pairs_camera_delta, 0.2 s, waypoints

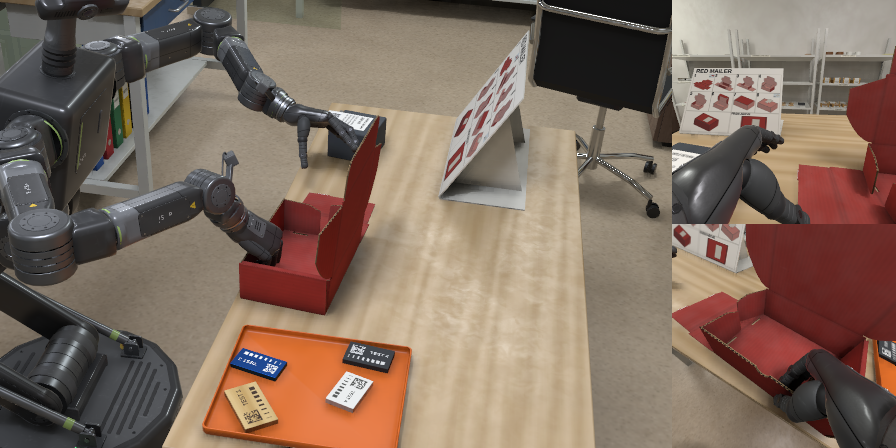R -150 63 1739, -17 56 81, 97 21 6, 0, tips 16 40 124, 21 53 125, 4 52 125, -13 49 121, -28 50 109. L -15 -152 1985, 33 93 -14, -94 33 0, 96, tips 15 11 123, 21 -105 125, 4 -105 125, -13 -105 122, -28 -104 103. Base. Camera 1017, 4 -85 -53

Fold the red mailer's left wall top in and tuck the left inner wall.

R: position x=-1 y=+3 z=+4 rotation rx=+0.0 ry=-0.5 rz=+0.3 thumb thumb_x=+1 thumb_y=+37 thumb_z=-20 index index_x=-2 index_y=-20 index_z=-9 middle middle_x=+0 middle_y=-5 middle_z=-2 ring ring_x=+1 ring_y=-3 ring_z=-1 little little_x=+0 little_y=+1 little_z=+0 | L: position x=+10 y=+1 z=+43 rotation rx=-1.3 ry=+3.0 rz=-5.8 thumb thumb_x=+0 thumb_y=+0 thumb_z=+0 index index_x=+0 index_y=+0 index_z=+0 middle middle_x=+0 middle_y=+0 middle_z=+0 ring ring_x=+0 ring_y=+1 ring_z=+0 little little_x=+0 little_y=+0 little_z=+0 | base forward=+0 left=+0 turn_left=+0.0
